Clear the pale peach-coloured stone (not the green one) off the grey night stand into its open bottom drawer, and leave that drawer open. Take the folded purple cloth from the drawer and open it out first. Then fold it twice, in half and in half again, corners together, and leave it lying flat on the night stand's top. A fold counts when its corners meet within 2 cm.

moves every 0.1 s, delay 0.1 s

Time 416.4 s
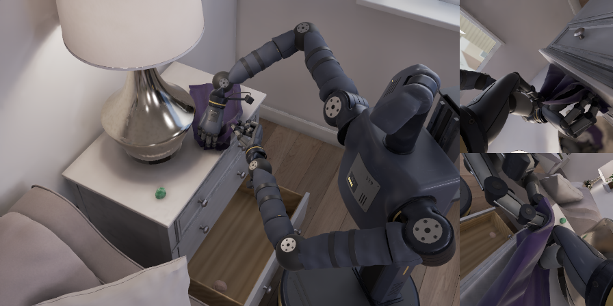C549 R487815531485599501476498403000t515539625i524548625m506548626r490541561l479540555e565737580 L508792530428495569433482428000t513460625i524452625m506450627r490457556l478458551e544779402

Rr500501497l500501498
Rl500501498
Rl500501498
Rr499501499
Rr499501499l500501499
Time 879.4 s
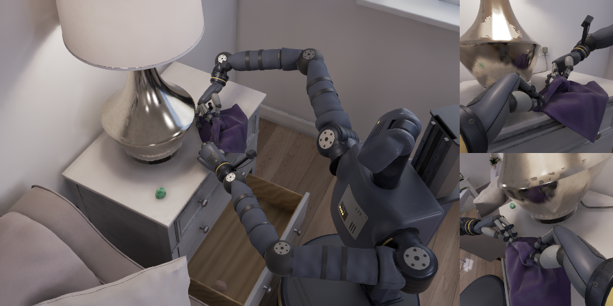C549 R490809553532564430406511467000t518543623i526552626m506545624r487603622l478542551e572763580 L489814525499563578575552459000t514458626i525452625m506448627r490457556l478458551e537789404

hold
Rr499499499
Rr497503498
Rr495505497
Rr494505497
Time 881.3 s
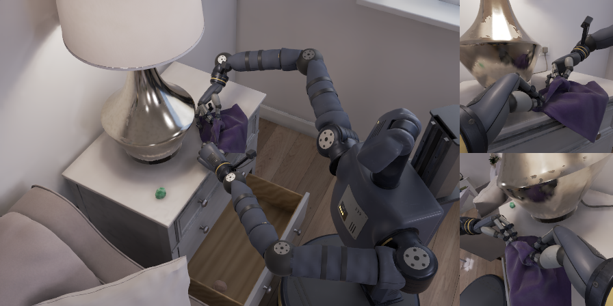C549 R490810553532563430406512467000t518543623i526552626m506545624r489602621l478542551e572764580 L489814525499563578575552459000t514458626i525452625m506448627r490457556l478458551e537789404

Rr493506499
Rr494502501
Rr496497503
Rr498495503
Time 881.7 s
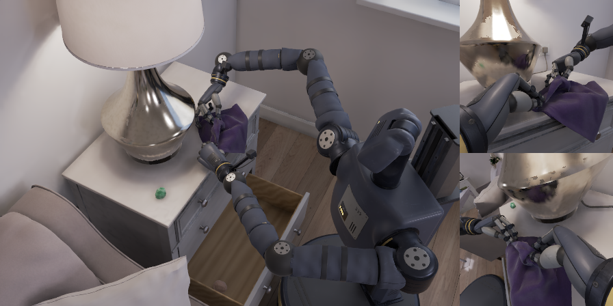C549 R490809553532564430406511467000t518543623i526552626m506545624r486605621l478542551e572763580 L489814525498563578575552459000t514458626i525452625m506448627r490457556l478458551e537789404

Rr499494503
Rr500494502
Rr501494501
Rr501495500
Rr500499499
Rr499502498
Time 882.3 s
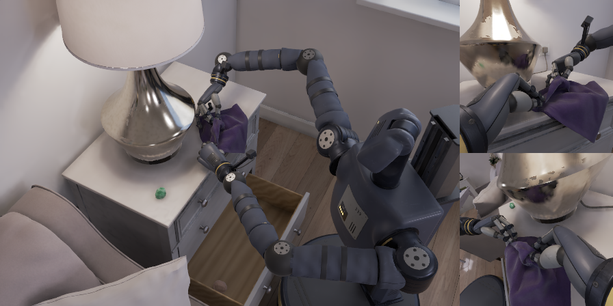C549 R490809553532564430406511467000t518543623i526552626m506545624r489600623l478542551e572763580 L489814525499563578575552459000t514458626i525452625m506448627r490457556l478458551e537789404

Rr497505497
Rr495507497
Rr494508498
Rr494504500
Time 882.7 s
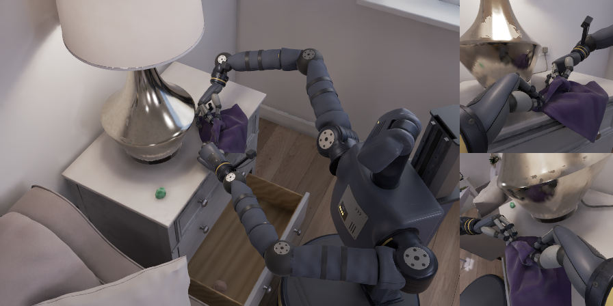C549 R490809553532563430406512467000t518543623i526552626m506545624r487604620l478542551e572764580 L489814525499563578575552459000t514458626i525452625m506448627r490457556l478458551e537789404

Rr496498502
Rr497494504
Rr498494504
Rr499494503
Rr500494502
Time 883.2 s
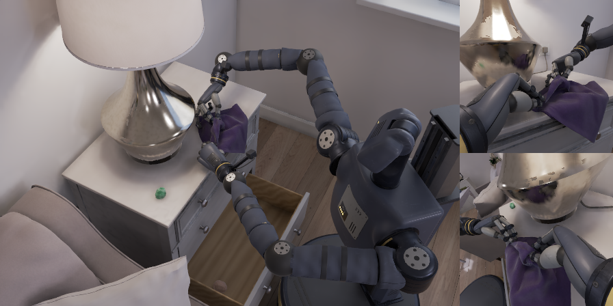C549 R490809553532564430406511467000t518543623i526552626m506545624r487603623l478542551e572763580 L489814525499563578575552459000t514458626i525452625m506448627r490457556l478458551e537789404

Rr500495500
Rr500499499
Rr499504497
Rr498505497
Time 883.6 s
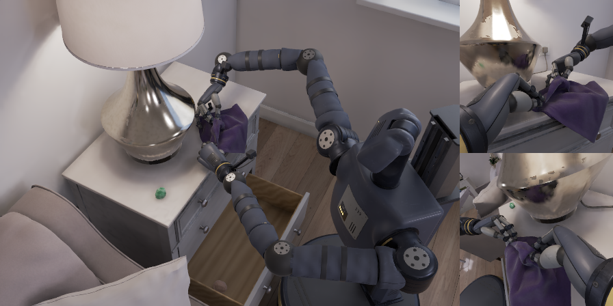C549 R490809553532564430406511467000t518543623i526552626m506545624r489601622l478542551e572763580 L489814525499563578575552459000t514458626i525452625m506448627r490457556l478458551e537789404

Rr496506497
hold
Rr495504500
Rr496499502
Rr497494504
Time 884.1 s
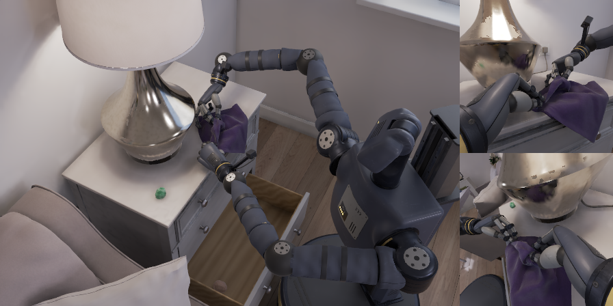C549 R490809553532563430406511467000t518543623i526552626m506545624r487605620l478542551e572763580 L489814525499563578575552459000t514458626i525452625m506448627r490457556l478458551e537789404

hold
Rr498493503
hold
Rr499494501
Rr499496500
Rr499500499
Rr498503497
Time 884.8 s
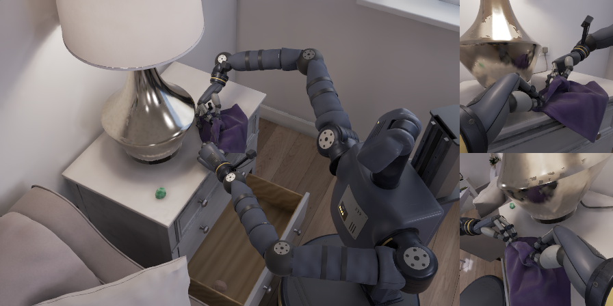C549 R490809553532564430406511467000t518543623i526552626m506545624r488601623l478542551e572763580 L489814525499563578575552459000t514458626i525452625m506448627r490457556l478458551e537789404

Rr498504497
Rr497505497
Rr497505499
Rr497501501
Rr498496503
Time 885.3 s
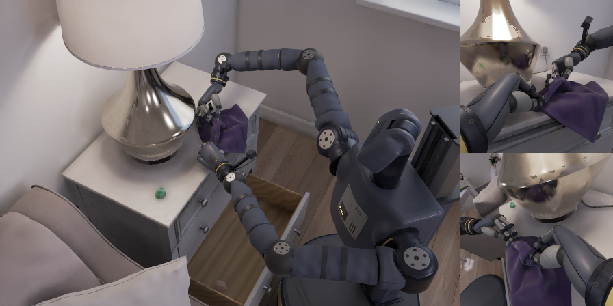C549 R490809553532563430406511467000t518543623i526552626m506545624r487605620l478542551e572763580 L489814525499563578575552459000t514458626i525452625m506448627r490457556l478458551e537789404

Rr498494504
hold
Rr498494503
hold
Rr498495500
Rr498500499
Rr497504497
Rr497505497
Rr497505497
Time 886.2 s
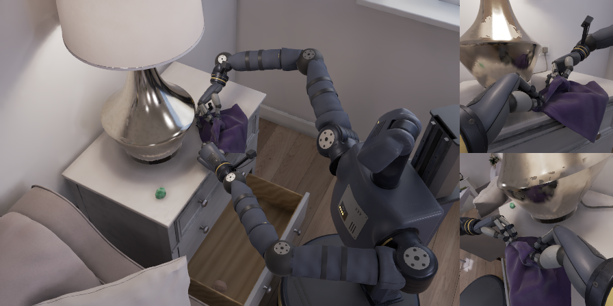C549 R490809553532564430406511467000t518543623i526552626m506545624r487602621l478542551e572763580 L489814525499563578575552459000t514458626i525452625m506448627r490457556l478458551e537789404

hold
Rr498504500
Rr498499502
Rr499495504
hold
Rr499494503
Rr498494502
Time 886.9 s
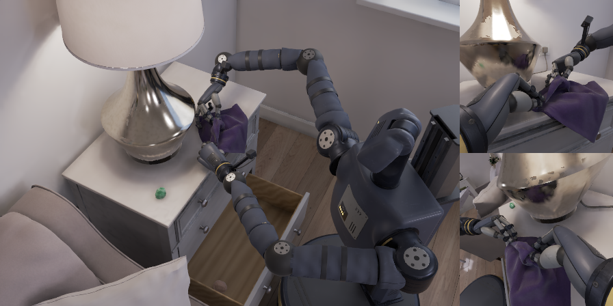C549 R490809553532564430406511468000t518543623i526552626m506545624r488603623l478542551e572763580 L489814525499563578575552459000t514458626i525452625m506448627r490457556l478458551e537789404

Rr498494501
Rr497498499
Rr496503498
Rr496505497
Rr496506496
Rr496506497
Rr497505499
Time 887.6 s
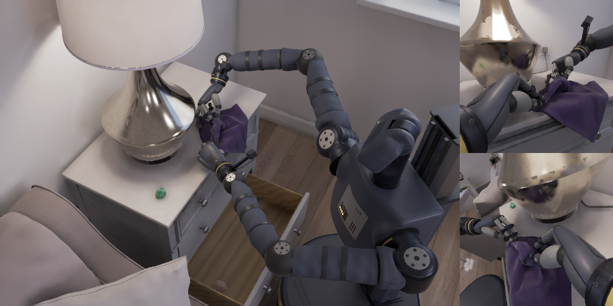C549 R490809553532563430406511467000t518543623i526552626m506545624r487603620l478542551e572763580 L489814525499563578575552459000t514458626i525452625m506448627r490457556l478458551e537789404

Rr498500502
Rr499495504
R499500500
R500498500r500494503
R500495500r500493503
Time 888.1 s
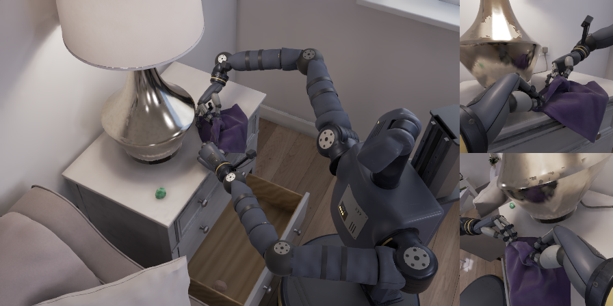C549 R490809553532564430406511467000t518543623i526552626m506545624r487604622l478542551e572763580 L489814525499563578575552459000t514458626i525452625m506448627r490457556l478458551e537789404

R499491500r501496501
R496490501r501502499
R493490501r500505498
R491493501r500504498
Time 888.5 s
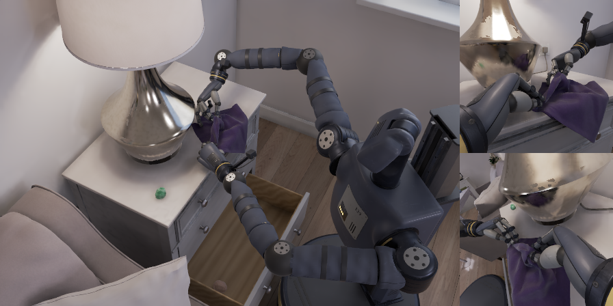C549 R489806554533564430406512467000t518543623i526552626m506545624r488598624l478542551e572763580 L489814525499563578575552459000t514458626i525452625m506448627r490457556l478458551e537789404

R490496501
R491499501r500501499
R494501501
R497501500
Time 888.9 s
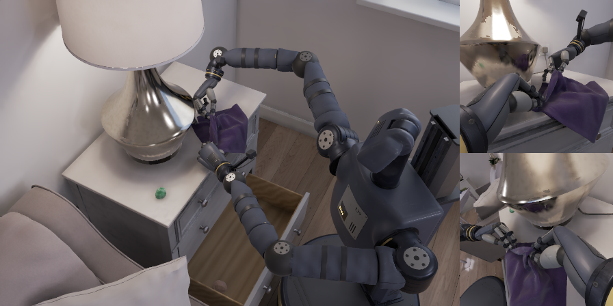C549 R485804554533563430406512467000t518543623i526552626m506545624r487602622l478542551e568767580 L489814525499563578575552459000t514458626i525452625m506448627r490457556l478458551e537789404

hold
R499499500
hold
hold
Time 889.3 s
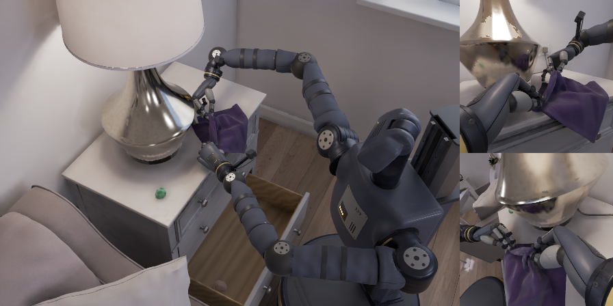C549 R484804554533563430406512467000t518543623i526552626m506545624r487603622l478542551e568768580 L489814525499563578575552459000t514458626i525452625m506448627r490457556l478458551e537789404

hold
hold
hold
R500500500
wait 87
Rr500498500l501498503
Rr500494500l501499505
Rl501499505
Rl500499506
Rl500500506
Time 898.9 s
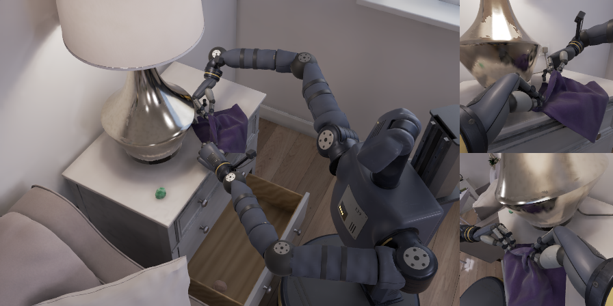C549 R484804554533563430406512467000t518543623i526552626m506545624r487597621l479540556e568768580 L489814525499563578575552459000t514458626i525452625m506448627r490457556l478458551e537789404

Rl500500506
Rl500501506
Rl500501506
Rl500501506
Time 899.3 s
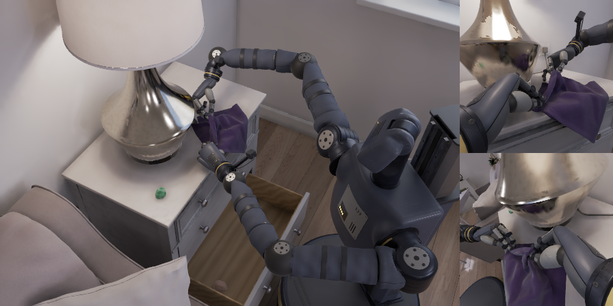C549 R484804554533563430406512467000t518543623i526552626m506545624r487597621l479540564e568768580 L489814525499563578575552459000t514458626i525452625m506448627r490457556l478458551e537789404

Rl500502506
Rl500502506
Rl500503506
Rl499503506
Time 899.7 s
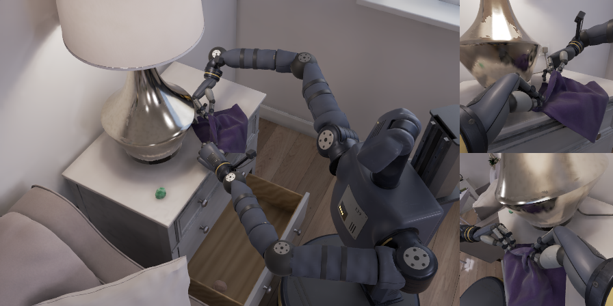C549 R484804554533563430406512467000t518543623i526552626m506545624r487597621l480543572e568768580 L489814525499563578575552459000t514458626i525452625m506448627r490457556l478458551e537789404

Rl499504506
Rl499504506
Rl498504506
Rl498505506
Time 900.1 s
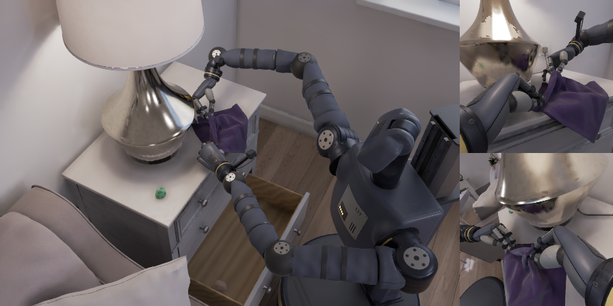C549 R484804554533563430406512467000t518543623i526552626m506545624r487597621l477546580e568768580 L489814525499563578575552459000t514458626i525452625m506448627r490457556l478458551e537789404

Rl499505506
Rl501506505
Rl502508505
Rl503508504
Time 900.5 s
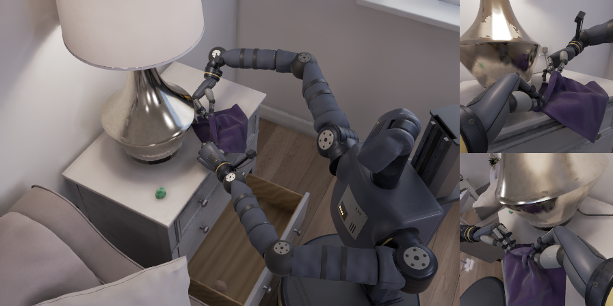C549 R484804554533563430406512467000t518543623i526552626m506545624r487597621l476553588e568768580 L489814525499563578575552459000t514458626i525452625m506448627r490457556l478458551e537789404

Rl502506504
Rl501504503
Rl501503503
Rl501503503
hold
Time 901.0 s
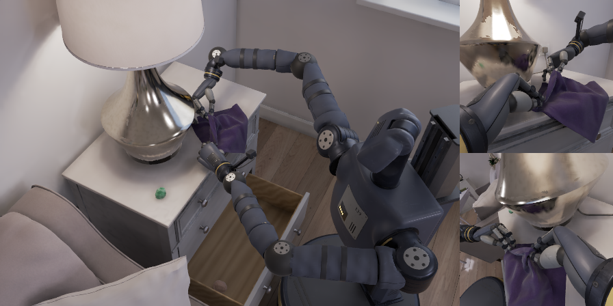C549 R484804554533563430406512467000t518543623i526552626m506545624r487597621l478562595e568768580 L489814525499563578575552459000t514458626i525452625m506448627r490457556l478458551e537789404

Rl501503503
hold
Rl501503502
Rl501503502
Rl501503502
Rl501503502
Rl501503502
Rl501503502
Rl501503502
Rl500504502
Rl500504502
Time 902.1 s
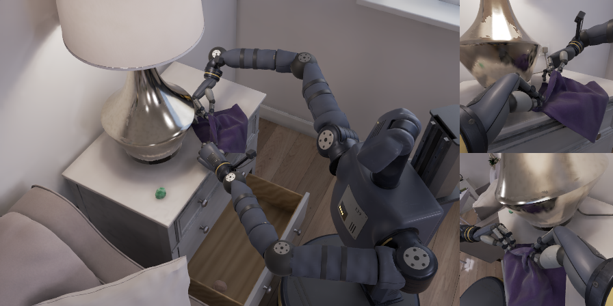C549 R484804554533563430406512467000t518543623i526552626m506545624r487597621l478574604e568768580 L489814525499563578575552459000t514458626i525452625m506448627r490457556l478458551e537789404

Rl500504501
Rl500504501
Rl500504501
Rl500504501
Rl500504501
Rl500504501
Rl500504501
Rl500504500
Rl499504500
Rl499504500
Rl499504500
Rl500504500
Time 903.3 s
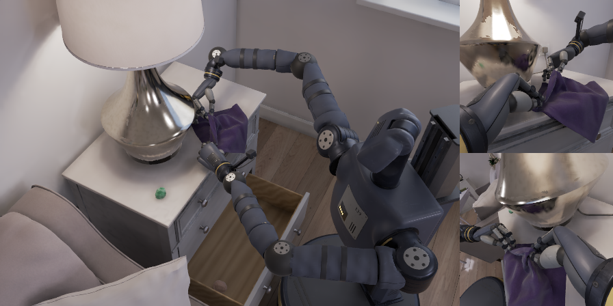C549 R484804554533563430406512467000t518543623i526552626m506545624r487597621l477589606e568768580 L489814525499563578575552459000t514458626i525452625m506448627r490457556l478458551e537789404

Rl500504500
Rl499504499
Rl499505499
Rl499505499
R501500500500501501500l499504499
R505500500499504502500l499506497
R510500500499506502500l498507497
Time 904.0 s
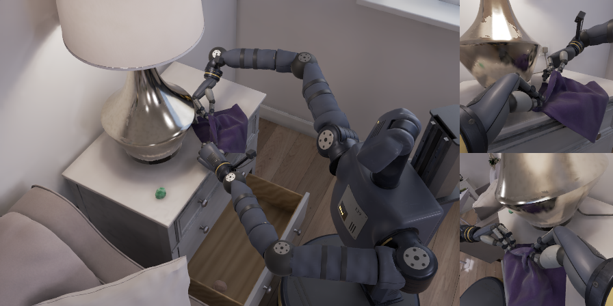C549 R485804554532564430406511468000t518543623i526552626m506545624r488597621l475598605e568767580 L489814525499563578575552459000t514458626i525452625m506448627r490457556l478458551e537789404

R511501501499507502500l499505498
R511501501499508503500l500502499
R510501501499508503500
R510501501498508502500
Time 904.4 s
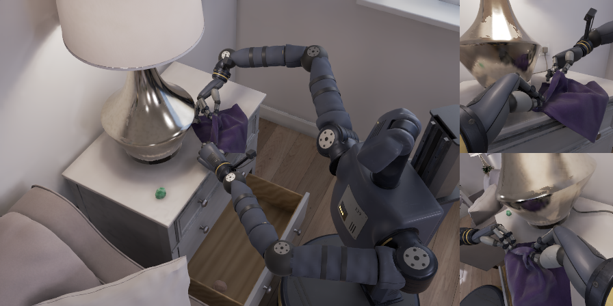C549 R489804554522563426403507478000t518543623i526552626m506545624r488597621l473604602e577759579 L489814525499563578575552459000t514458626i525452625m506448627r490457556l478458551e537789404

R510503501498507502500
R509504502499506502500
R509504503500506502500
R509504502499506502500
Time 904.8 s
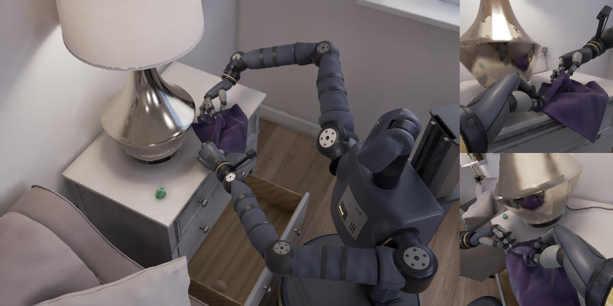C549 R493805554511562423401503488000t518543623i526552626m506545624r488597621l473605602e585755579 L489814525499563578575552459000t514458626i525452625m506448627r490457556l478458551e537789404

R509504502499506502500
R507503502499505502500
hold
R501501500500501500500
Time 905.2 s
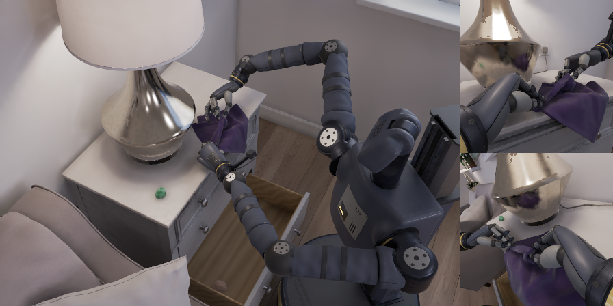C549 R496807555502562421400500497000t518543623i526552626m506545624r488597621l473605602e591753578 L489814525499563578575552459000t514458626i525452625m506448627r490457556l478458551e537789404

hold
hold
hold
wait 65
R500502500
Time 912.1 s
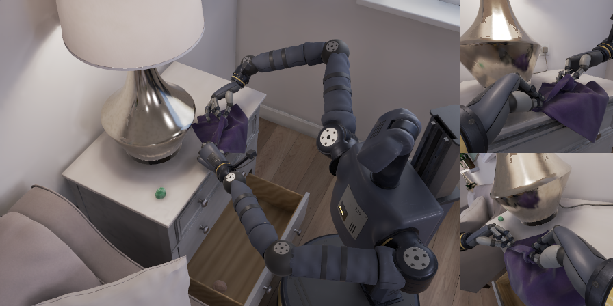C549 R496807555502562421400500498000t518543623i526552626m506545624r488597621l473605602e592753578 L489814525499563578575552459000t514458626i525452625m506448627r490457556l478458551e537789404

R501505499
R501506499
R501505499
R501504500
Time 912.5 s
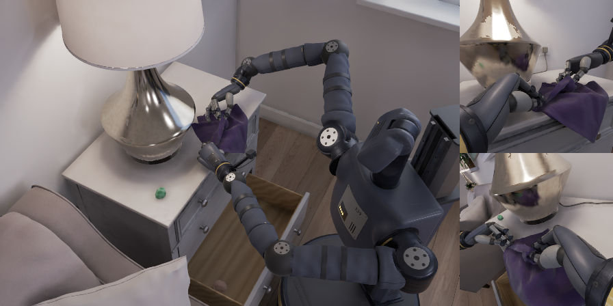C549 R497809555501562421400500498000t518543623i526552626m506545624r488597621l473605602e592753578 L489814525499563578575552459000t514458626i525452625m506448627r490457556l478458551e537789404

R500503500
R500503500
R500503500
hold
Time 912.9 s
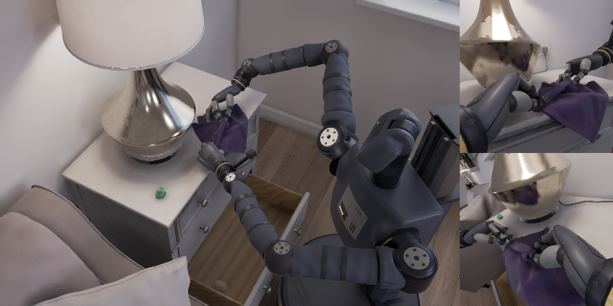C549 R497811555502562421400500498000t518543623i526552626m506545624r488597621l473605602e592754578 L489814525499563578575552459000t514458626i525452625m506448627r490457556l478458551e537789404

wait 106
R500501500
R500502500
Rr500499500
R500502500r499499500
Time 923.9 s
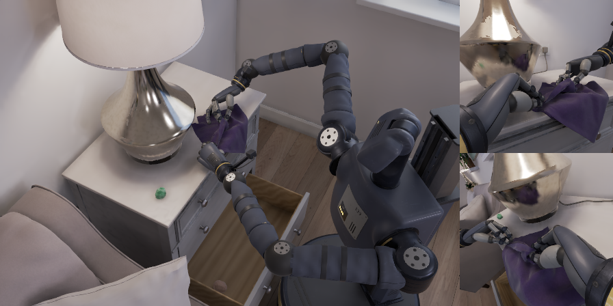C549 R497811555501562421400500498000t518543623i526552626m506545624r488597621l473605602e592754579 L489814525499563578575552459000t514458626i525452625m506448627r490457556l478458551e537789404

Rr498498501
Rr497498501
Rr497497501
Rr496497501
hold
Rr496497500
R500503500
Rr497497499
Rr498498499
hold
Rr499499501
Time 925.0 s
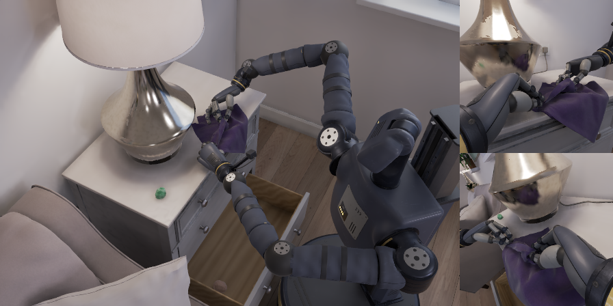C549 R497811555501562421400499498000t518543623i526552626m506545624r487596620l473605602e592754579 L489814525499563578575552459000t514458626i525452625m506448627r490457556l478458551e537789404

Rr499499502
Rr500498502
Rr499498502
Rr499499502
Rr498499501
Rr497500499
Rr496501498
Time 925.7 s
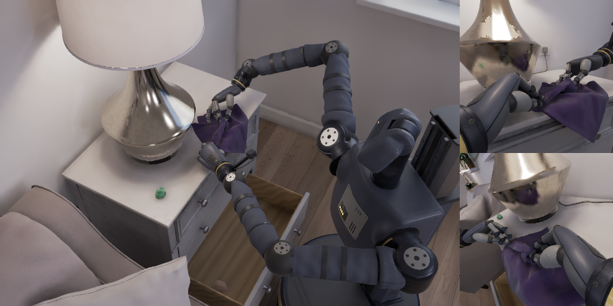C549 R497811555501562421400499498000t518543623i526552626m506545624r488596623l474605602e592754579 L489814525499563578575552459000t514458626i525452625m506448627r490457556l478458551e537789404

Rr496503497
Rr496502498
hold
Rr497501501
Rr497499502
Rr498496503
Rr498495503
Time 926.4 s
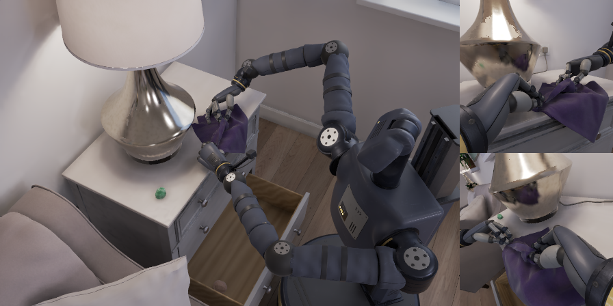C549 R497811555501562421400499498000t518543623i526552626m506545624r487597622l473605602e592754579 L489814525498563578575552459000t514458626i525452625m506448627r490457556l478458551e537789404

Rr499496503
Rr499497501
hold
Rr498501498
Rr498504497
Rr498505497
Rr497504497
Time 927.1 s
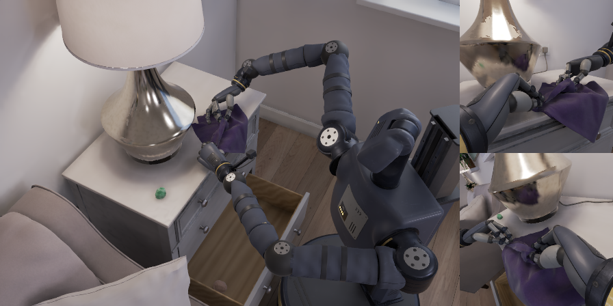C549 R497811555501562421400499498000t518543623i526552626m506545624r488597621l473605602e592754579 L489814525499563578575552459000t514458626i525452625m506448627r490457556l478458551e537789404

Rr497502499
Rr497500501
Rr498494503
Rr498494503
Rr499494503
Rr499494503
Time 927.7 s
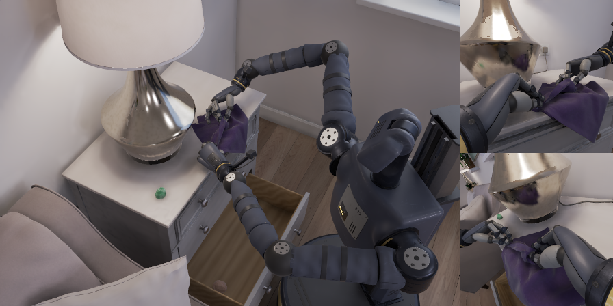C549 R497811555501562421400499498000t518543623i526552626m506545624r487597621l473605602e592754579 L489814525499563578575552459000t514458626i525452625m506448627r490457556l478458551e537789404

Rr499494503
Rr499494501
Rr498495499
Rr498500498
Rr497503497
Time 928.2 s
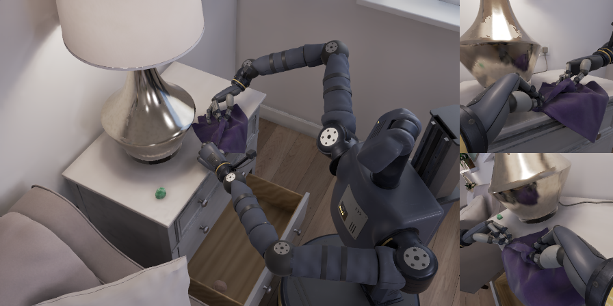C549 R497811555501562421400499498000t518543623i526552626m506545624r488595623l473605602e592754579 L489814525499563578575552459000t514458626i525452625m506448627r490457556l478458551e537789404

Rr497504497
Rr496504498
Rr496504500
Rr497500502
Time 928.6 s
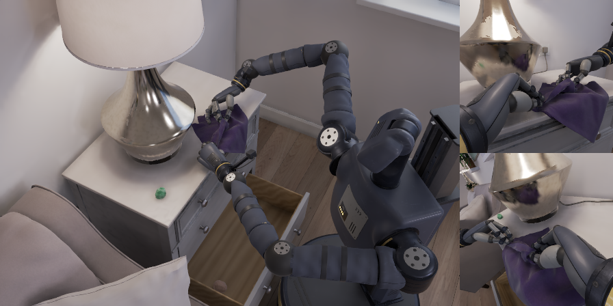C549 R497811555501562421400499498000t518543623i526552626m506545624r487597619l473605602e592754579 L489814525499563578575552459000t514458626i525452625m506448627r490457556l478458551e537789404

Rr498496503
Rr499494503
Rr499494503
hold
Rr499496501
Rr499498500
Rr499500498
Rr498503497
Rr498504497
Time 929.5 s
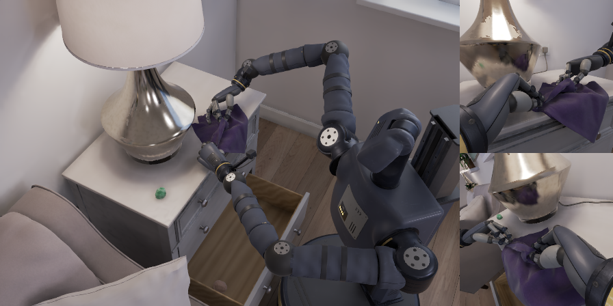C549 R497811555501562421400499498000t518543623i526552626m506545624r488595622l473605602e592754579 L489814525499563578575552459000t514458626i525452625m506448627r490457556l478458551e537789404

Rr497504498
Rr497503500
Rr497501502
Rr498496503
Rr498494503
